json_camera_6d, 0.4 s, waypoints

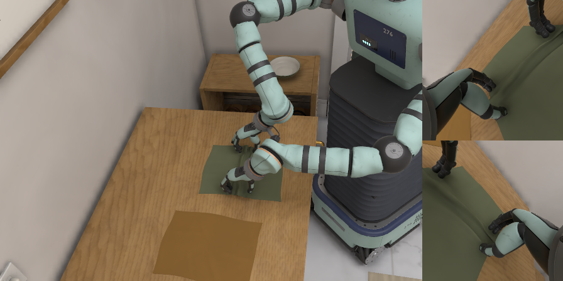R 116 29 1328, 13 68 72, -97 -6 23, 33, tips 13 18 104, 18 64 105, 4 64 105. L 84 144 1226, 13 68 72, 97 7 -23, 45, tips 11 -11 104, 18 -68 105, 3 -69 105. Camera 1004, -14 -68 -72
{"right": {"position": [0.116, 0.029, 1.328], "rotation": [-0.206, 0.727, -0.655, -0.970, -0.064, 0.234], "gripper": 0.033, "thumb": [0.013, 0.018, 0.104], "index": [0.018, 0.064, 0.105], "middle": [0.004, 0.064, 0.105]}, "left": {"position": [0.084, 0.144, 1.226], "rotation": [0.206, -0.730, 0.651, 0.971, 0.068, -0.231], "gripper": 0.045, "thumb": [0.011, -0.011, 0.104], "index": [0.018, -0.068, 0.105], "middle": [0.003, -0.069, 0.105]}}

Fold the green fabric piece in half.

{"right": {"position": [0.117, 0.033, 1.332], "rotation": [-0.205, 0.730, -0.652, -0.970, -0.063, 0.234], "gripper": 0.024, "thumb": [0.013, 0.022, 0.105], "index": [0.018, 0.057, 0.106], "middle": [0.004, 0.057, 0.106]}, "left": {"position": [0.085, 0.149, 1.229], "rotation": [0.205, -0.731, 0.651, 0.971, 0.068, -0.230], "gripper": 0.023, "thumb": [0.013, -0.016, 0.104], "index": [0.018, -0.061, 0.105], "middle": [0.003, -0.060, 0.105]}}
